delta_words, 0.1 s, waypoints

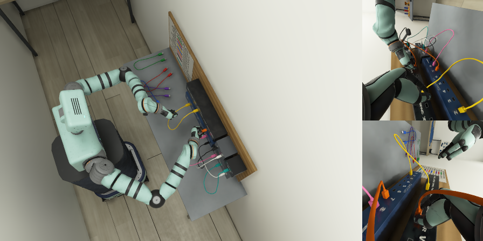R 155 1486 492, 72 60 35, -36 -11 93, 3, tips 13 28 104, 13 50 106, 6 38 52. L -10 1464 598, 49 70 51, -72 0 70, 0, tips 13 -32 105, 14 -47 106, 5 -37 62. Base. Camera 2576, 2 94 35, 100 -2 0

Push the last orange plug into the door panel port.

R right 1 tipaway 0 close 3t503524490i505476489m500500500 L right 0 ccw 1t500500500m500500500 B500500500
